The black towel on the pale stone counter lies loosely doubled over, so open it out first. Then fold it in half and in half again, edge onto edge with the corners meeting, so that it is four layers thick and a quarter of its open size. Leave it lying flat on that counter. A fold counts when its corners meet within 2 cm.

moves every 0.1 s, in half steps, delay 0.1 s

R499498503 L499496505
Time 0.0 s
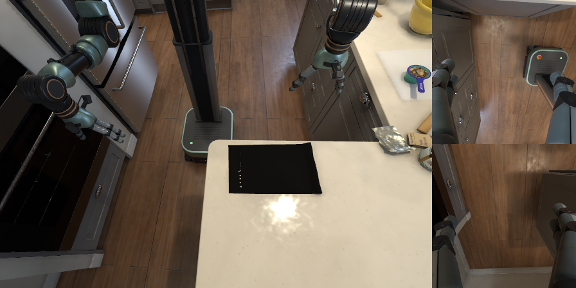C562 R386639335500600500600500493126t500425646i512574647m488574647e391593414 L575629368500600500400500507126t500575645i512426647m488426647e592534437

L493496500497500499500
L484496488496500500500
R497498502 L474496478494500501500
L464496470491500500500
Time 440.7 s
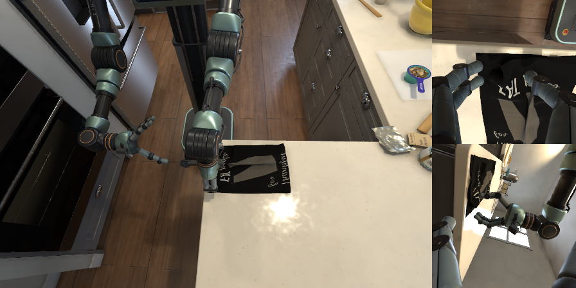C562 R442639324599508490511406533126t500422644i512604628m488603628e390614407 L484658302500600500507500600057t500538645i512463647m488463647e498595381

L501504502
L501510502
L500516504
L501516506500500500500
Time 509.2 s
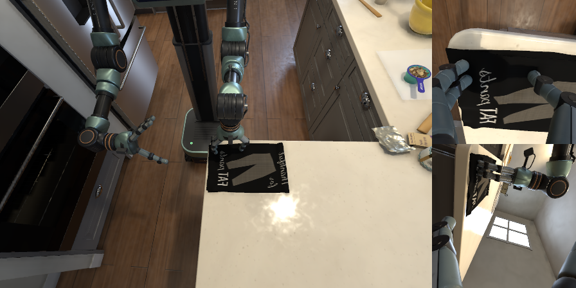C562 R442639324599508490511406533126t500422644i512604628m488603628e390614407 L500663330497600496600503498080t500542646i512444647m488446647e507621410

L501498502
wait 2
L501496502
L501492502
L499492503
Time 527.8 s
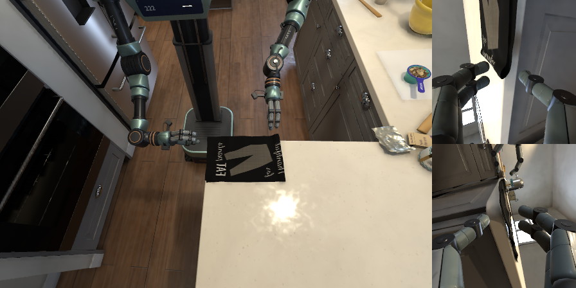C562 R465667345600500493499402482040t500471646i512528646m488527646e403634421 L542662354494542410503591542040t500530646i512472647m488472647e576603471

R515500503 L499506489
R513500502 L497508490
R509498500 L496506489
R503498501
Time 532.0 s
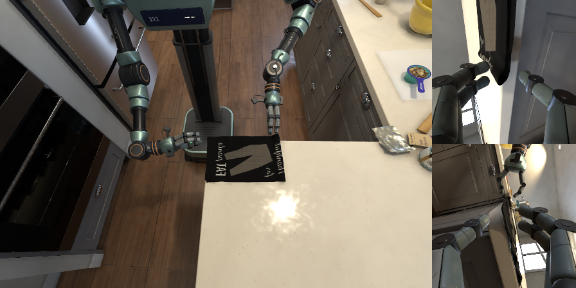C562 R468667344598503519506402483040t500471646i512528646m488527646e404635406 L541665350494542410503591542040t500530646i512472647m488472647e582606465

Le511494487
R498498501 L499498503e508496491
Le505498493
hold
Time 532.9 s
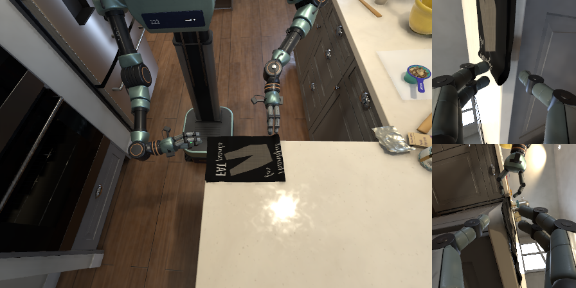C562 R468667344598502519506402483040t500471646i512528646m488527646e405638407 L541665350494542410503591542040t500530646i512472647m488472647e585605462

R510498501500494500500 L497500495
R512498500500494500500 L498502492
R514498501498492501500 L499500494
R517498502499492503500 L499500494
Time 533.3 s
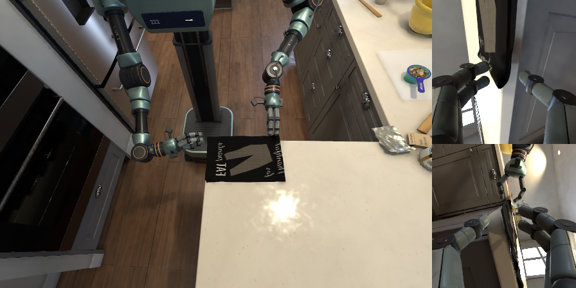C562 R471667344597502524506402484040t500471646i512528646m488527646e406635403 L541666348494542410503591542040t500530646i512472647m488472647e582609464

R517498502 L498500492
R516498500500498500500 L498498492
R517498502 L499498494
R517498502 L498500492
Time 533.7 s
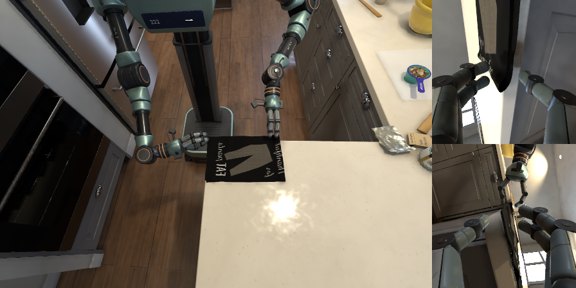C562 R475667344596503527508402484040t500471646i512528646m488527646e407631399 L541666346494542410503591542040t500530646i512472647m488472647e580613464

R521498504 L497500495500498500500
R523496503 L500500496
R525496504t500498501
L504500500
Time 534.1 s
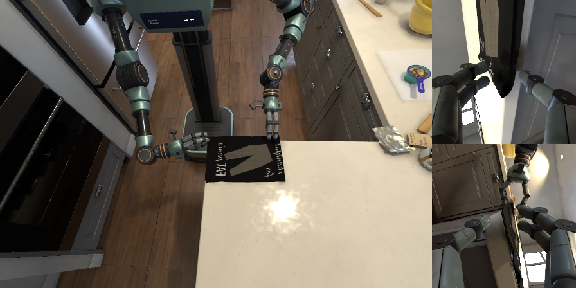C562 R475668344596504528509402484038t500473644i512528646m488527646e408629397 L540666344495542410503591542040t500530646i512472647m488472647e577617465

R525494504t500497502 L505500501
Rt500496502
Rt500495503
hold
Rt500494503
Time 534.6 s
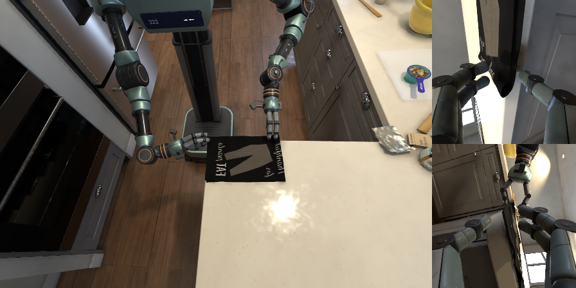C562 R475668344596505528510402483037t500473644i512528646m488527646e408629397 L540666344495542410503591542040t500530646i512472647m488472647e577616465

L507502500
Rt500493503 L509504500
Rt500493503 L509504500
Rt500492503
L507502500
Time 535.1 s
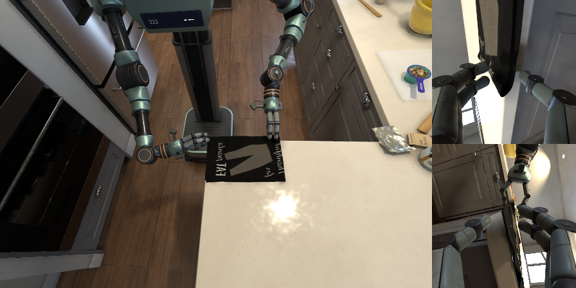C562 R475668344596505528510402483038t500473645i512528646m488527646e408629397 L540666344494542410503591542040t500530646i512472647m488472647e577617465

Rt500492503
Rt500491503
R516496504
R501496506
R487496505t500491502
R472496504t500494501
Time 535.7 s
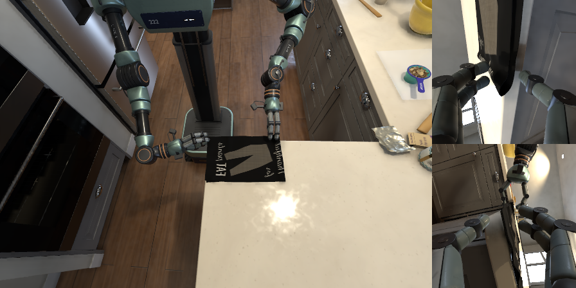C562 R475667343596505528510402484041t500469647i512528646m488527646e408630398 L541667344495542410503591542040t500530646i512472647m488472647e578617465

R462496501t500504498 L498496504
R462498501t500506498 L493494504
R475498500t500506498
hold
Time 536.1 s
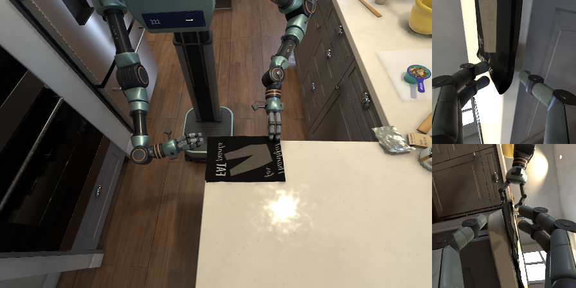C562 R469667343596503527508402484043t500467646i512528646m488527646e405632400 L541667344494542410503591542040t500530646i512472647m488472647e578616465

hold
Rt500501500
hold
hold
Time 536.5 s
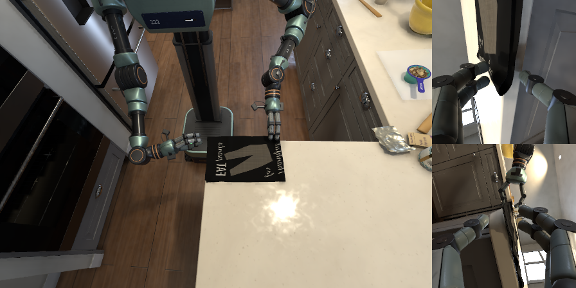C562 R468667343596503527508402484040t500470646i512528646m488527646e404632399 L541667344494542410503591542040t500530646i512472647m488472647e577617465

hold
hold
R502498503
hold
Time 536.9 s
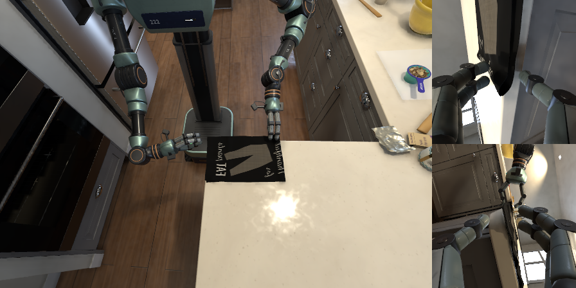C562 R468667343596503527508402484040t500471646i512528646m488527646e404632399 L541667344494542410503591542040t500530646i512472647m488472647e577617465

L499498503
hold
R498498501t500494500i500506500m500506500
R496500498498502501500t500486500i500515500m500515500
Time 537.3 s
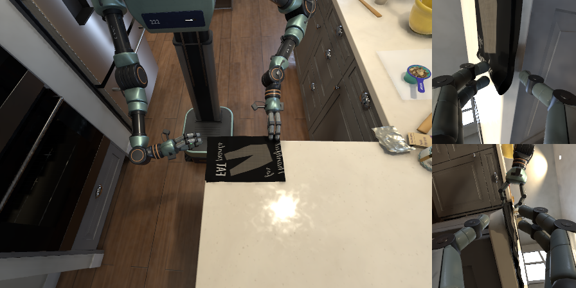C562 R468667343596503527508402484040t500471646i512528646m488527646e404632399 L541667344494542410503591542040t500530646i512472647m488472647e578616465

R493502495496504505500t500478500i500522500m500522500
R491504492494506506500t500474500i500526500m500526500
R491506489492506507500t500473500i500528500m500528500
R493508488493506508500t500475500i500527500m500527500
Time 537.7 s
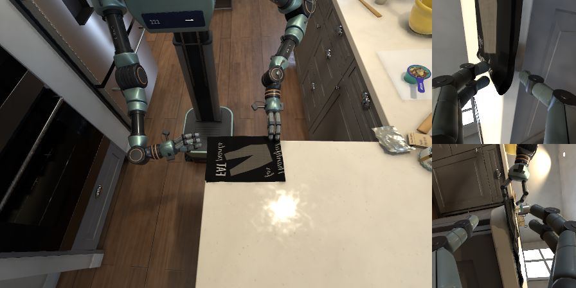C562 R467668342597507525510401486080t500451646i512547647m488547647e404632400 L541667344494542410503591542040t500530646i512472647m488472647e578616465

R495508487492508509500t500482499
R494506485491508508500
R494508485491508508500
R496508484492508509500
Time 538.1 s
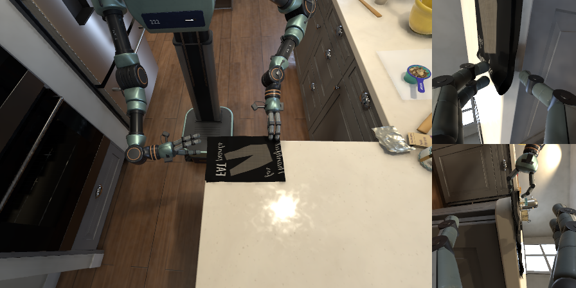C562 R466671338597514519516402492126t500425646i512574647m488574647e403634401 L541667344494542410503591542040t500530646i512472647m488472647e578616465

R497508483492508509500
R499508482493508508500t500501500
R503510482493508508500
R510510478493510508500
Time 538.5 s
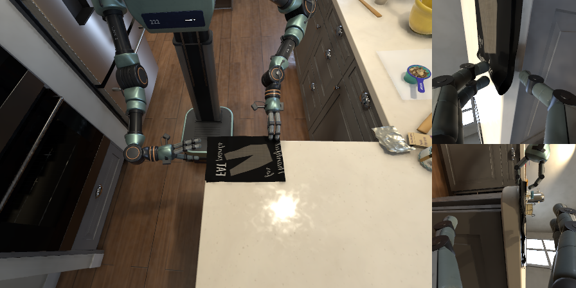C562 R466673333597522512522403496126t500424645i512575647m488574647e403634402 L541667344494542410503591542040t500530646i512472647m488472647e578616465

R518510476495510507500
R526512476495510507500
R531512478494510506500
R531512485494508506500
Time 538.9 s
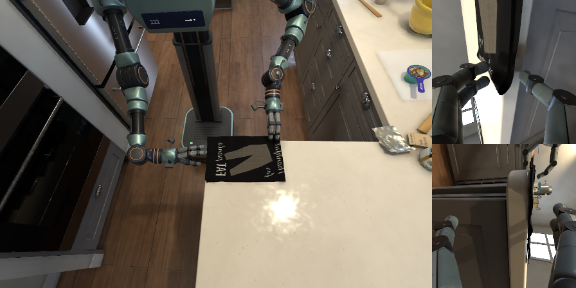C562 R470676328596528504528404498126t500425645i512575647m488574647e406632400 L541667344494542410503591542040t500530646i512472647m488472647e578616465

R526512492497506506500
R517510497499504503500
R510508501
R504504502
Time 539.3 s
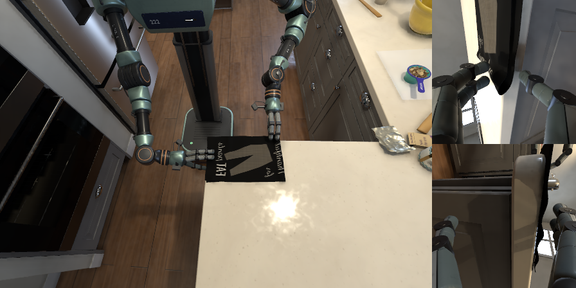C562 R476680325595531499531405499126t500425645i512575647m488574647e409629398 L541667344494542410503591542040t500530646i512472647m488472647e578616465

hold
hold
hold
hold
R497502502
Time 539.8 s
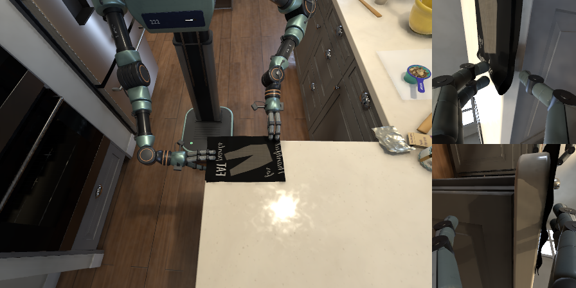C562 R477680325595531499531405499126t500425645i512575647m488574647e409628397 L541667344494542410503591542040t500530646i512472647m488472647e578616465

R498504501
R498504501
R498504504
R498504504
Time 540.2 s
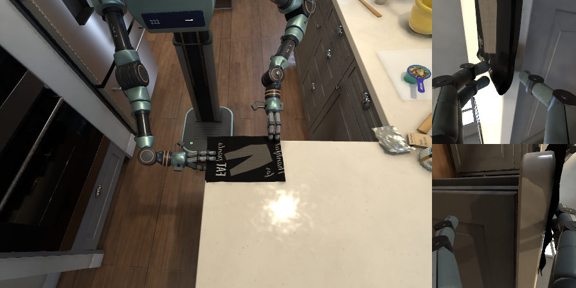C562 R477682325595531499531405499126t500425645i512575647m488574647e408627395 L541667344494542410503591542040t500530646i512472647m488472647e578616465

R499504503
R498504501e498490488
R497504502e499490489
R498504504e498486488
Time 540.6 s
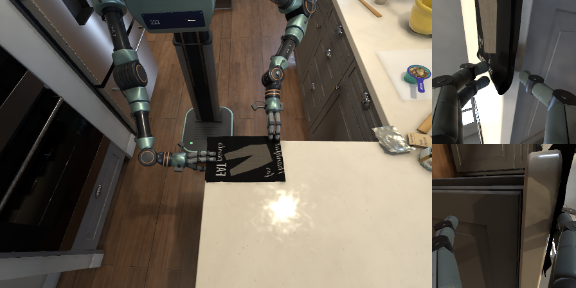C562 R477683325595531499531405499126t500425645i512575647m488575647e408625393 L541667344494542410503591542040t500530646i512472647m488472647e578616464

R496504505i500498500m500498500e499486489
R498496504
Ri500496501m500496501
hold
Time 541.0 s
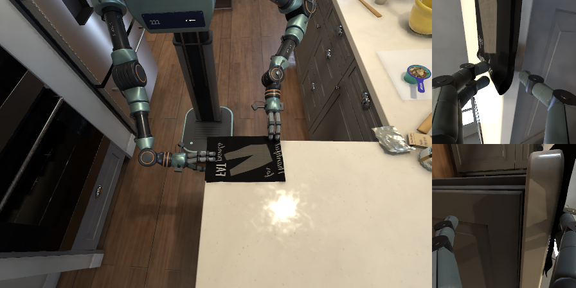C562 R476683325595531499531405499126t500425645i512576646m488575646e408624392 L541667344494542410503591542040t500530646i512472647m488472647e578616464

Ri500497501m500497501
Ri500497501m500497501
hold
Ri500496501m500497501
R498500504
hold
R497502502i500496502
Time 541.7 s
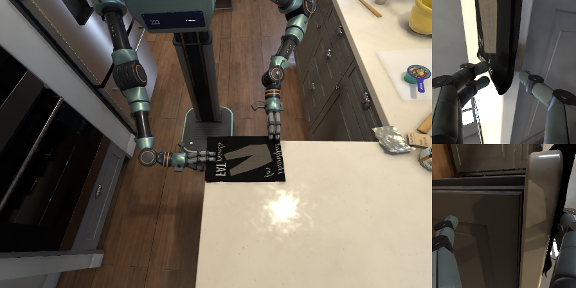C562 R477683325595531499531405499126t500425645i512575646m488575646e408624393 L541667344494542410503591542040t500530646i512472647m488472647e578616464

R495502503m500496502 L495496503
R490500503 L492496502
R489500504 L489498501
R489500504i500495502m500495502 L489498501
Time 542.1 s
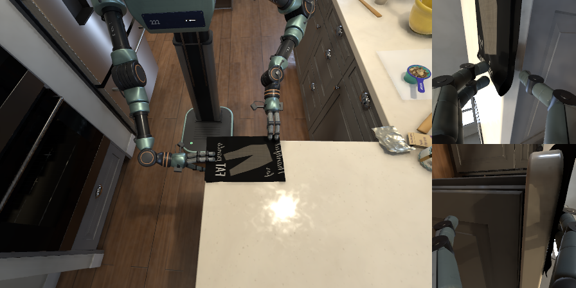C562 R476683325595531499531405499126t500425645i512575646m488575646e408624392 L541667344494542410503591542040t500530646i512472647m488472647e577617465

R489500504i500494502 L490496503
R489500504m500495502 L490496503
R488500502i500494502m500495502 L489498501
R488500502i500494503 L489498501
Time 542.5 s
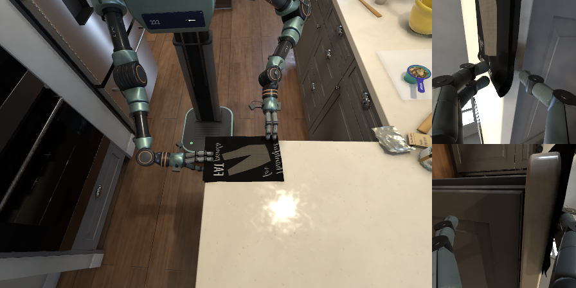C562 R474683325595531499531405499126t500425645i512575646m488575646e407626394 L539667344494542410503591542040t500530646i512472647m488472647e575620466

R489500501m500495502 L489498501
R489502504m500495502 L490498503
R489500504 L490498503
R489500504 L492498502
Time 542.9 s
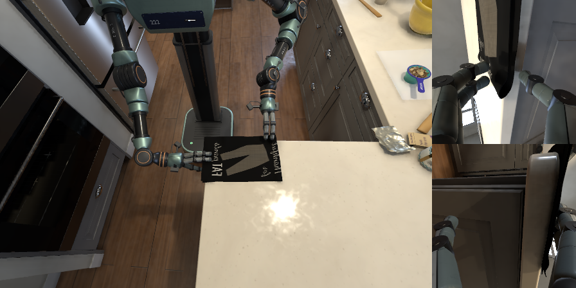C562 R472683325595531499531405499126t500425645i512575647m488574647e406627395 L537667344494542410503591542040t500530646i512472647m488472647e572623467

R490500503 L494498501
R492502502
R495502503 L497498502
Ri500494501
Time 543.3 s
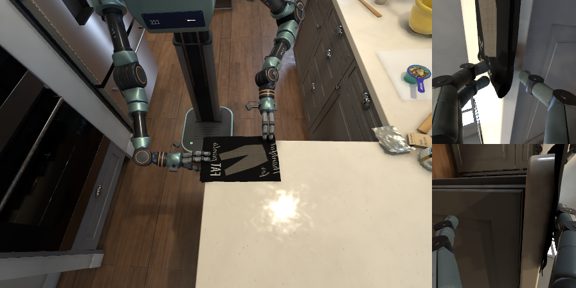C562 R471683325595531499531405499126t500425645i512574647m488574647e406628395 L536667344494542410503591542040t500530646i512472647m488472647e571624468

hold
hold
hold
hold
L495496503
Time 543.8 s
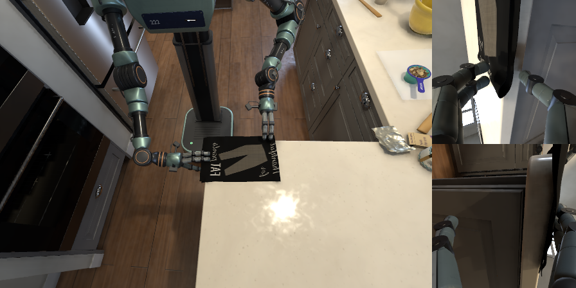C562 R471683325595531499531405499126t500425645i512574646m488574647e406628396 L536667344494542410503591542040t500530646i512472647m488472647e570625468

Rm500495501 L492494502
hold
hold
Ri500495503
hold
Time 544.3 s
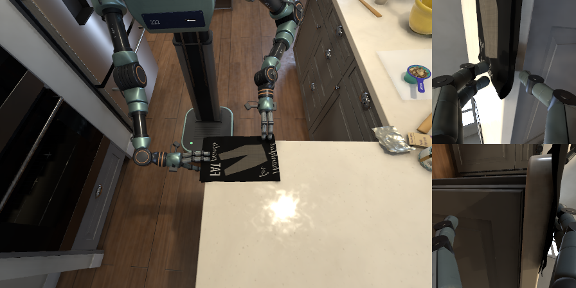C562 R471683325595531499531405499126t500425645i512574646m488574646e406628396 L535666344494542410503591542040t500530646i512472647m488472647e570625468

hold
hold
Ri500494502
R498494504m500496502
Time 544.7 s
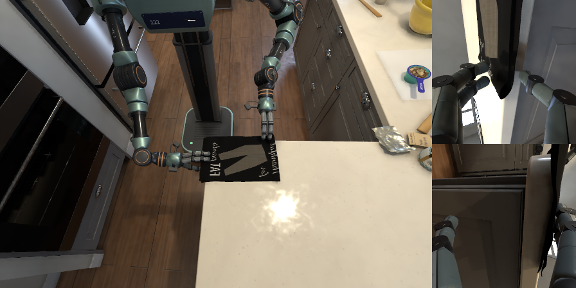C562 R471683325595531499531405499126t500425645i512574647m488574646e406628396 L535666344494542410503591542040t500530646i512472647m488472647e570625468

R498488504
R495480503m500497502
R488474502m500500501
R474472503i500503499m500503499
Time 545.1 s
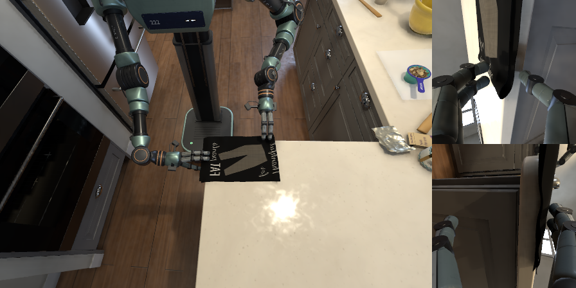C562 R470680325595531499531405499126t500425645i512569649m488570648e406631398 L535666344494542410503591542040t500530646i512472647m488472647e570625468

R461474504i500505498
R454480508
R456486511
R474492510
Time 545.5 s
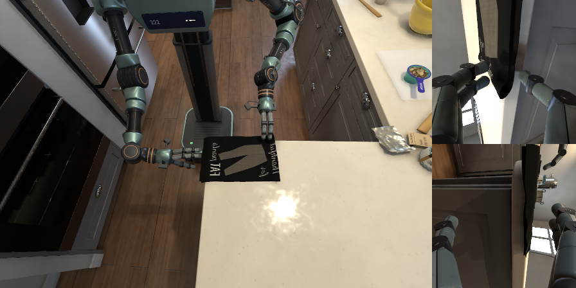C562 R462676326595532499532405499126t500425645i512573647m488573647e403635403 L535666344494542410503591542040t500530646i512472647m488472647e570625468

hold
hold
hold
hold
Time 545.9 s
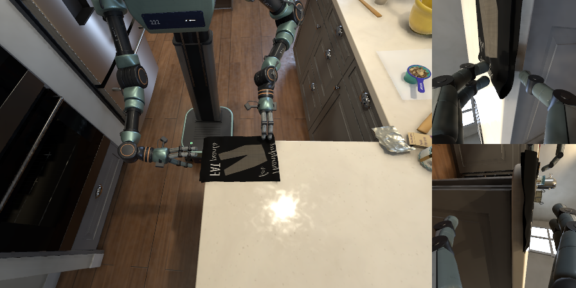C562 R460675327595531499531405499126t500425645i512574647m488573647e402637405 L535666344494542410503591542040t500530646i512472647m488472647e570625468

hold
R497496502
R496498500
hold
R498498501
